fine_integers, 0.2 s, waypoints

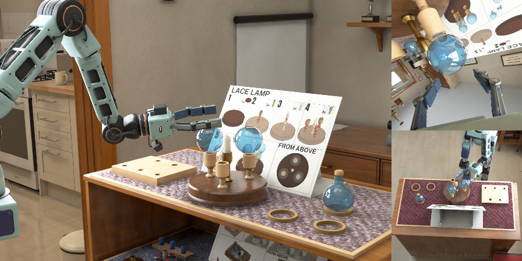R 687 50 231, 91 -40 9, 38 91 17, 96. Camera -153 -1380 546, 47 86 -21, 87 -48 -2
68668,4995,23150,4271,14235,-1965,9590

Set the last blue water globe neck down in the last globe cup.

69510,2356,24850,6270,13605,230,10090
